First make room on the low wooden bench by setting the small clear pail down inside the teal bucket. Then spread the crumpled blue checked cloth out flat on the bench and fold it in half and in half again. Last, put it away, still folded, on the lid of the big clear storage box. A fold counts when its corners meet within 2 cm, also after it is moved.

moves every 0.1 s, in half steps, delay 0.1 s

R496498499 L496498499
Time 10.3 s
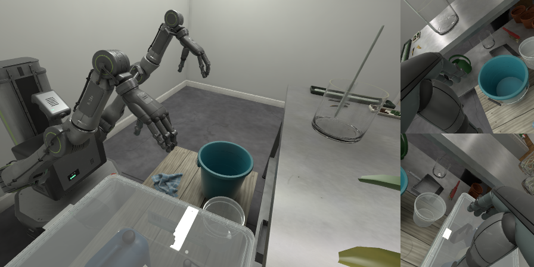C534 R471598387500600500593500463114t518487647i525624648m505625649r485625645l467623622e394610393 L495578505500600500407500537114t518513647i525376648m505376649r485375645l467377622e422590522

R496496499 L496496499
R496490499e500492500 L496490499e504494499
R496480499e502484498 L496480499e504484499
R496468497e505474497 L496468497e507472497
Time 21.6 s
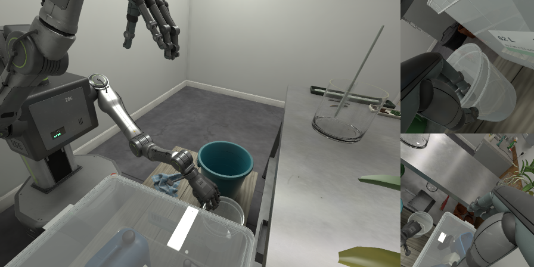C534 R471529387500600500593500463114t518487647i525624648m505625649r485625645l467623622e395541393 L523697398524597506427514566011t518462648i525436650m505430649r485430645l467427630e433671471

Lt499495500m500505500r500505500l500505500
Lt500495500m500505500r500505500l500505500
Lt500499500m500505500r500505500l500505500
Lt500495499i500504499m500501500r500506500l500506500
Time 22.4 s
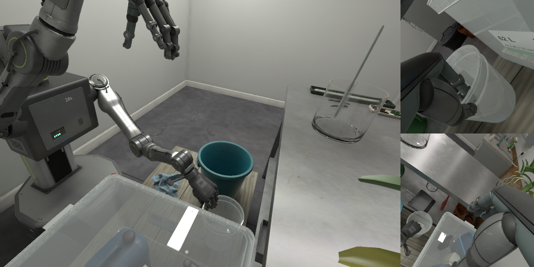C534 R471529387500600500593500463114t518487647i525624648m505625649r485625645l467623622e395541393 L523697398524597506427514567000t518455648i525439650m505439647r485441646l467438630e433671471

Li498518493l501500500
Lr500503498
Li502519492r500503498
hold
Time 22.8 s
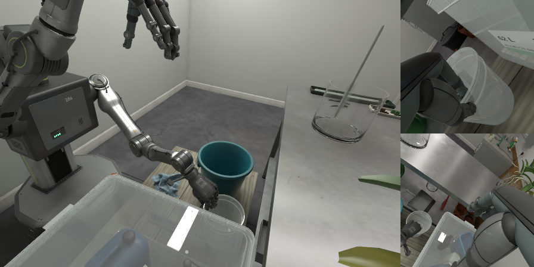C534 R471529387500600500593500463114t518487647i525624648m505625649r485625645l467623622e395541393 L523697398524597506427514567000t517455647i520439649m505440647r485442644l468438630e433671471

Lr501502499
hold
L498488502
L495468503
L493444505t503476490i503520492r500501500
L493420507
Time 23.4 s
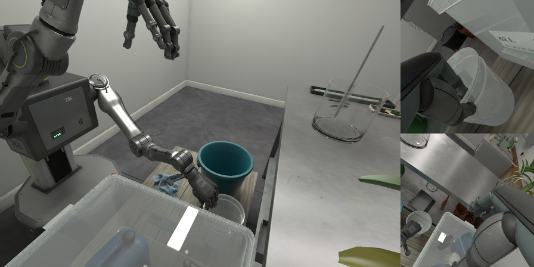C534 R471529387500600500593500463114t518487647i525624648m505625649r485625645l467623622e395541393 L523696399524597506427514566000t517454647i520439649m505440647r486442644l468438630e434671471

L491400509
L491384509498500498500t500475490i498516493r500504498l499500500
L491370507
L491360507497500495500
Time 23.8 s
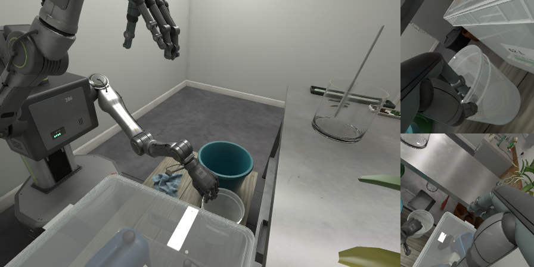C534 R471529387500600500593500463114t518487647i525624648m505625649r485625645l467623622e395541393 L522682400524597506427514566000t520455648i527440650m505440647r485440646l468437630e436667470

L493352507497500493500
L491350507495500493500
L491350507495500495500
L491348507495500495500
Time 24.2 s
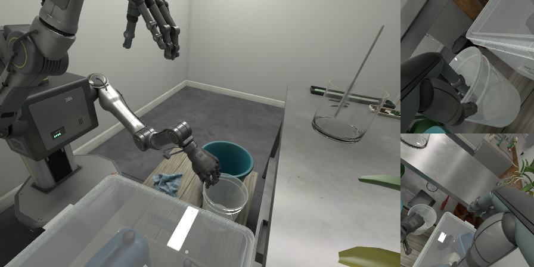C534 R471529387500600500593500463114t518487647i525624648m505625649r485625645l467623622e395541393 L520656401527596503427518566000t519455648i526439650m505440647r485440645l468438630e443655469

L491350507495500495500t499476490r501505498l500501500
L491354507495500493500
L493374507
L493402505497500495500
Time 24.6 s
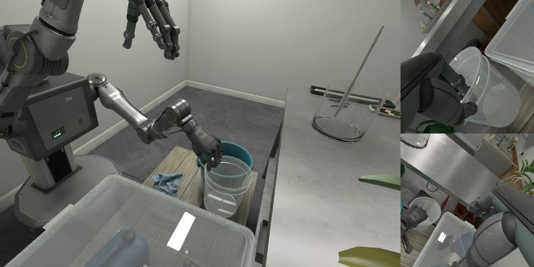C534 R471529387500600500593500463114t518487647i525624648m505625649r485625645l467623622e395541393 L519632401530595500428522565000t519455648i526439650m505440647r485440645l468438630e448641468

L495436503
L498466502t498476491i497517493m500501500r501505497
hold
hold
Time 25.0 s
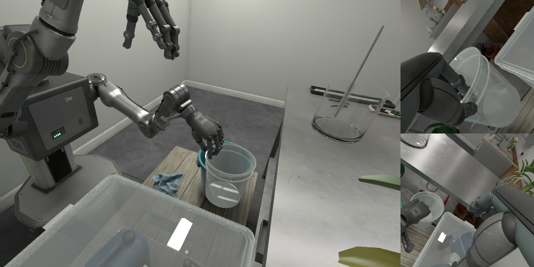C534 R471529387500600500593500463114t518487647i525624648m505625649r485625645l467623622e395541393 L519622402531595500428524565000t519455648i525439650m505440647r485440645l468438630e449636468

Li501519492m500502499r501504498l501501500
hold
L499496506
L504498527
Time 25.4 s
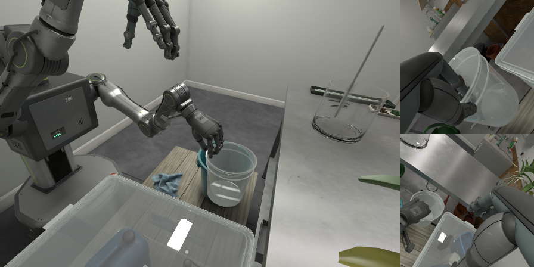C534 R471529387500600500593500463114t518487647i525624648m505625649r485625645l467623622e395541393 L519622402531595500428524565000t518455648i526439650m505440647r485440645l468439630e449635468

L510498552t498476490i498517493l499501500
L520498584
L525496607500500500500
L528496625t496475490i494514494l500502499
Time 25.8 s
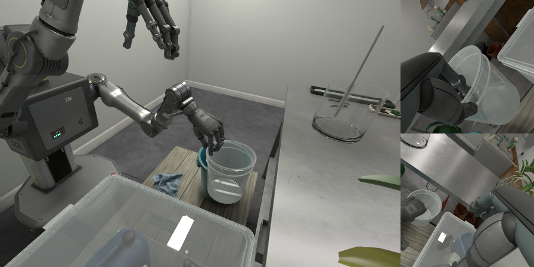C534 R471529387500600500593500463114t518487647i525624648m505625649r485625645l467623622e395541393 L521622410531595499428524565000t520456648i530441649m505441647r485440645l468438630e453638476

L531496634502500502500
L532498638
L532496638i499517493
L532498638502500502500
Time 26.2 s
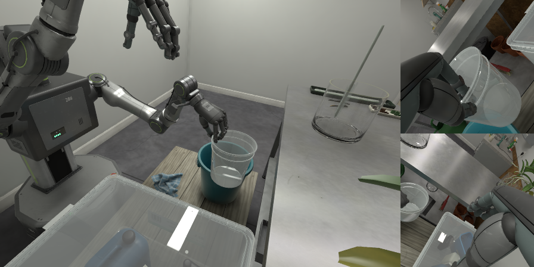C534 R471529387500600500593500463114t518487647i525624648m505625649r485625645l467623622e395541393 L526622429531595500428523565000t517455648i524439650m505440647r485440645l467440630e458641488

L532496638
L530500636i494515493
L529508630502500502500i494513494
L524526611
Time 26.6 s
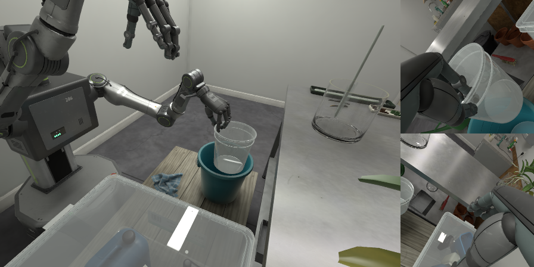C534 R471529387500600500593500463114t518487647i525624648m505625649r485625645l467623622e395541393 L532622454530595501428522566000t517456648i526441649m505440647r485439645l468440629e465642512

L519548588504500503500t499475490i498516493r501506497
L512580556
L507604531504500503500
L502624512504498503500
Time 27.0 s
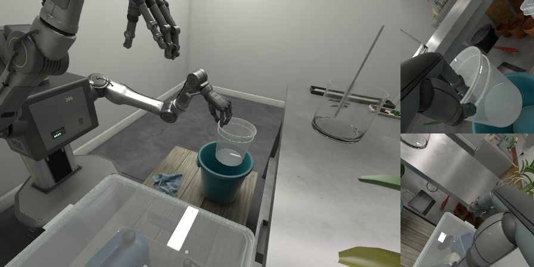C534 R471529388500600500593500463114t518487647i525624648m505625649r485625645l467623622e395541393 L536629468528596502428520566000t516456648i522440649m505440647r485440645l467440629e464646522

L499634504504498503500t502475490i502517493
L498638500504500503500
L498638500504500503500
L498638500
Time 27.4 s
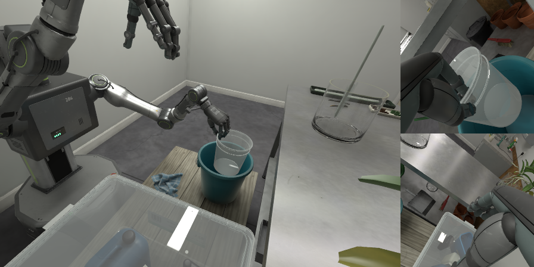C534 R471529387500600500593500463114t518487647i525624648m505625649r485625645l467623622e395541393 L536653470526596504427517566000t516456648i524440650m505440647r485440645l468440629e457664525

L498638498502500502500
L498630500502500502500
L498618500502500502500
L496602499r501504498l499500500
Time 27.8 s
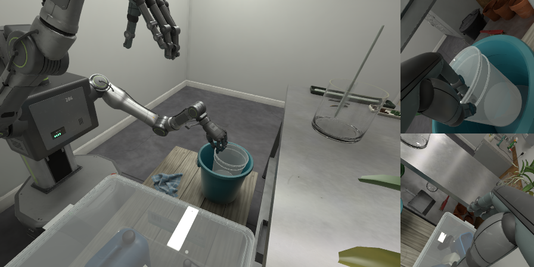C534 R471529387500600500593500463114t518487647i525624648m505625649r485625645l467623622e395541393 L536676470524597506427515566000t516456648i525440650m505440647r485440645l468440629e450677526

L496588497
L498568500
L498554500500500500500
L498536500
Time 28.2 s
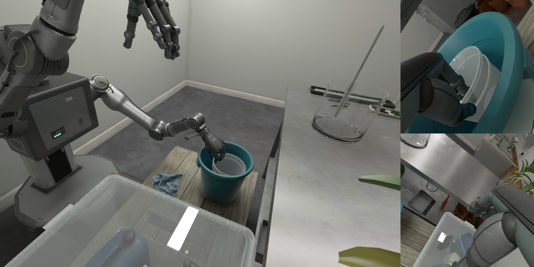C534 R471529387500600500593500463114t518487647i525624648m505625649r485625645l467623622e395541393 L536689470524597506426514566000t516456648i525440650m505440647r485440645l467440629e445682525

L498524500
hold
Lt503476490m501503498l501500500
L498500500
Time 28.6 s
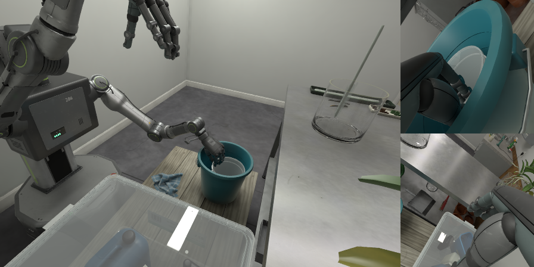C534 R471529387500600500593500463114t518487647i525624648m505625649r485625645l467623622e395541393 L536695469524597506426514566000t516455648i525440650m505440647r485440645l467440629e443685525

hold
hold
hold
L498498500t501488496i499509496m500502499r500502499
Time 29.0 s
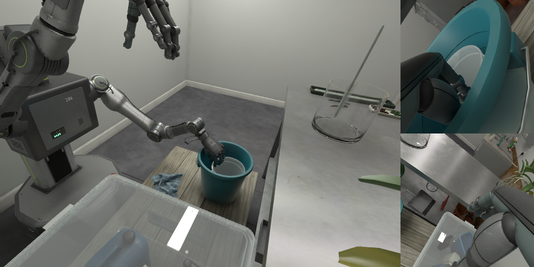C534 R471529387500600500593500463114t518487647i525624648m505625649r485625645l467623622e395541393 L536695469524597506426514566000t517455647i525439650m505440647r485440645l468440629e443685525

Lt500500501i500500501m500501500r500501500
Lt500501500m500499500r500499500l500499500
Li500499500
Lt500500499m500498500r500498500l500498500
Lt500500499i500499500m500498500r500498500l500498500
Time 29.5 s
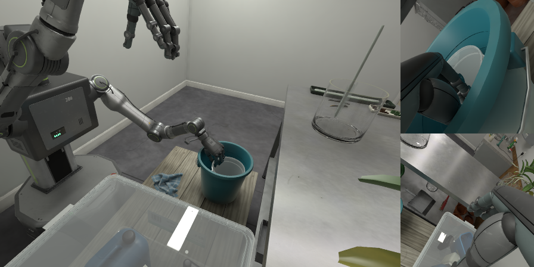C534 R471529387500600500593500463114t518487647i525624648m505625649r485625645l467623622e395541393 L536695469524597506426514566001t517457648i525438650m505439647r485439645l468439629e443685525

Lt500504499i500494500m500495500r500495500l500494500
Lt501509500i500486500m500490501r500491500l499488500
Lt501511500i500486499m500487501r501489499l500488500
Lt501510501i500488500m500488502r500486500l500490501
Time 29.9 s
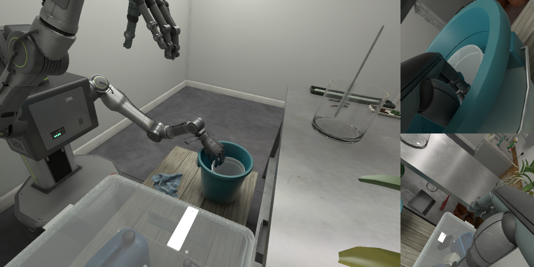C534 R471529387500600500593500463114t518487647i525624648m505625649r485625645l467623622e395541393 L536695469524597506426514566010t517461647i525432650m505433647r485434645l468433629e443685525

Lt500505501m499492501l499489501
Lt500501501
Lt500499500l499495500
Lm500499500
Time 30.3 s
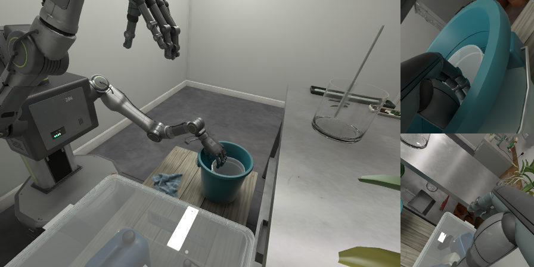C534 R471529387500600500593500463114t518487647i525624648m505625649r485625645l467623622e395541393 L536695469524597506426514566031t518469648i525420650m504421649r485420645l467418630e443685525

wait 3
L498470500
L498442500
L498406500
L498384500
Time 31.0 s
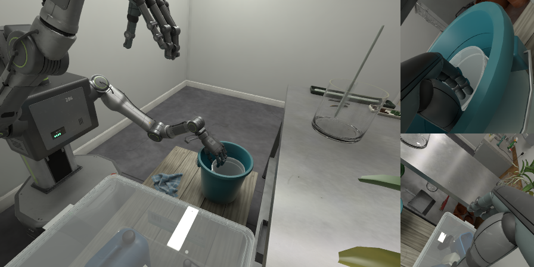C534 R471529387500600500593500463114t518487647i525624648m505625649r485625645l467623622e395541393 L536690470524597506426514566030t518468648i525420650m505420649r485420645l467418630e446682526

L493374503500500502500
L486372512499500506500
L470384528498500514500
L451402545495502521500
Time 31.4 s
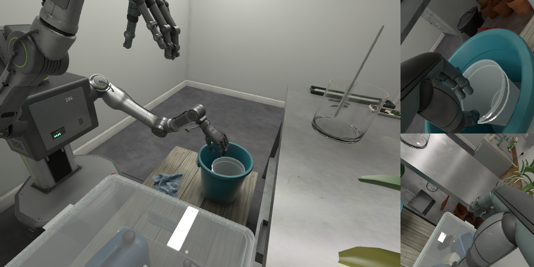C534 R471529387500600500593500463114t518487647i525624648m505625649r485625645l467623622e395541393 L535671471522597505426513566030t518468648i525420650m505420649r485420645l467418630e453671527

L428428562494504527500
L410448572491504531500
L394470573494506529500
L383484567494510523500
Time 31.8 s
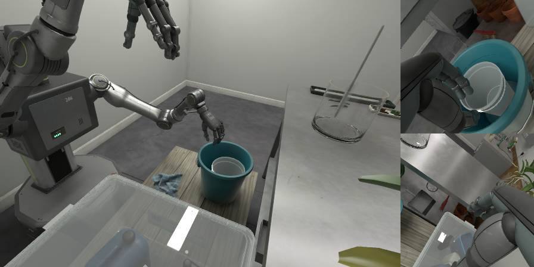C534 R471529387500600500593500463114t518487647i525624648m505625649r485625645l467623622e395541393 L525660479511599502426507567030t518468648i525420650m505420649r485420645l467418630e456665536

L374498558498512516500
L365508551499514510500
L362514546501516506500
L362516544501516504500
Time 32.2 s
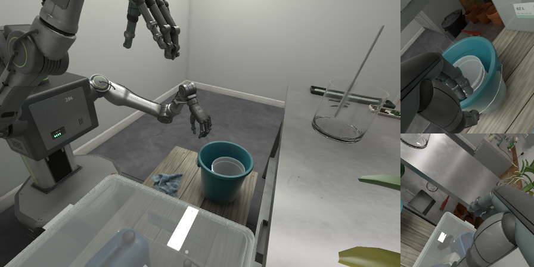C534 R471529387500600500593500463114t518487647i525624648m505625649r485625645l467623622e395541393 L506658489502600500430501571030t518468648i525420650m505420649r485420645l467418630e453666553

L371516539501516504500
L386514534499514504500
L411510525499512504500
L437506517
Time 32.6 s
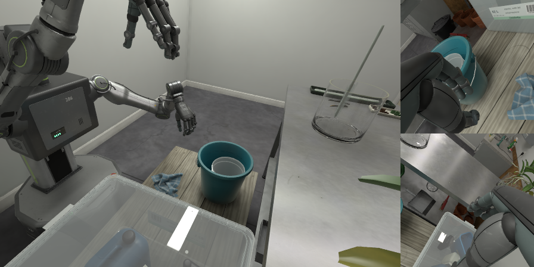C534 R471529387500600500593500463114t518487647i525624648m505625649r485625645l467623622e395541393 L483661496501600500436500577030t518468648i525420650m505420649r485420645l467418630e444667572

L462504509
L481502503500502502500
hold
hold
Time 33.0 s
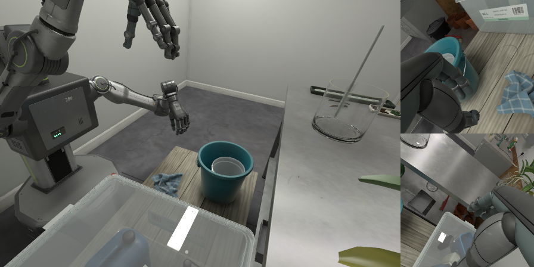C534 R471529387500600500593500463114t518487647i525624648m505625649r485625645l467623622e395541393 L477662498500600500438500579030t518468648i525420650m505420649r485420645l467418630e443667576

hold
L500522486500494500500t500497500i500505500m500503500r500504500l500504500
L500552472500486500500t500493500i500506500m500507500r500505500l500505500
L501586454500478500500t500490500i500507499m500510500r500505500l500506500
L502608444500474500500t500496500i500507499m500505500r500505500l500506500
